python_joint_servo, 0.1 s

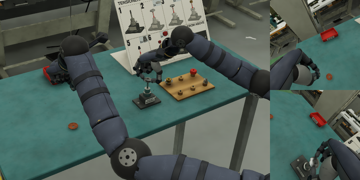R joints 76 2 -43 61 37 -84 26, 705 2 92, -2 8 -100, 97 24 0, 19, tips 16 20 107, 18 64 108, 6 44 68, -10 42 59, -22 40 54. L joints 89 31 -49 52 61 -82 16, 736 290 183, 1 -17 -98, -100 0 -1, 0, tips 15 -40 124, 17 -51 126, 7 -44 68, -10 -41 61, -22 -40 55. Torso joints 551. Base. Camera -95 804 852, 60 -56 -58, -67 -74 3
right.servo_j([1.319, 0.040, -0.748, 1.067, 0.651, -1.473, 0.458])
right.gripper.move(0.019)
right.move_thumb(0.016, 0.020, 0.107)
right.move_index(0.018, 0.064, 0.108)
right.move_middle(0.006, 0.044, 0.068)
right.move_ring(-0.010, 0.042, 0.059)
right.move_little(-0.022, 0.040, 0.054)
left.servo_j([1.560, 0.540, -0.849, 0.906, 1.070, -1.434, 0.285])
left.gripper.move(0.000)
left.move_thumb(0.015, -0.040, 0.124)
left.move_index(0.017, -0.051, 0.126)
left.move_middle(0.007, -0.044, 0.068)
left.move_ring(-0.010, -0.041, 0.061)
left.move_little(-0.022, -0.040, 0.055)
torso.move(0.551)
base.move(0.000, 0.000, 0.000)

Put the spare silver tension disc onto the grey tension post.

right.servo_j([1.312, 0.045, -0.748, 1.075, 0.650, -1.473, 0.460])
right.gripper.move(0.015)
right.move_thumb(0.016, 0.022, 0.106)
right.move_index(0.018, 0.060, 0.107)
left.move_thumb(0.015, -0.043, 0.122)
left.move_index(0.018, -0.048, 0.124)
left.move_ring(-0.010, -0.041, 0.062)
left.move_little(-0.021, -0.040, 0.055)
